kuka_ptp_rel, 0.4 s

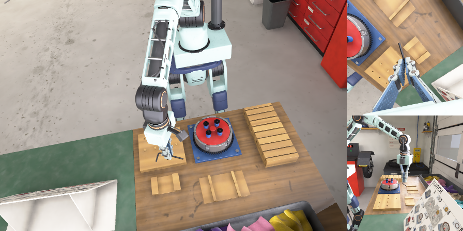R joints 16 42 -6 78 5 60 -86, 585 -194 167, 1 0 -100, 90 -44 1, 4. Torso joints 429. Base. Camera 1024 -134 903, -63 -2 -77, 13 98 -13

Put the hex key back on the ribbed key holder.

PTP_REL {A1 9.27, A2 -1.64, A3 7.75, A4 14.33, A5 0.66, A6 -27.45, A7 -20.88}
GRIP(0.0)
